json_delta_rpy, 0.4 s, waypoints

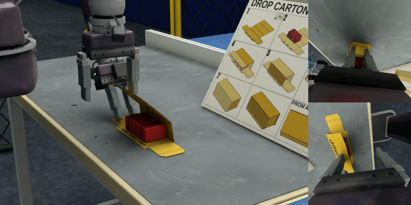R 311 -26 117, -3 0 -100, -100 -1 3, 94. L 392 83 19, 1 -50 -86, 100 1 1, 27. Base. Camera -74 -965 416, 44 84 -31, 88 -47 -3

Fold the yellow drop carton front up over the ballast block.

{"right": {"position": {"x": 1.0, "y": 1.2, "z": -1.8}, "rotation": {"roll": 0.0, "pitch": 0.1, "yaw": 0.0}}, "left": {"position": {"x": -0.3, "y": -0.3, "z": -3.9}, "rotation": {"roll": 0.1, "pitch": 0.0, "yaw": 0.1}}}
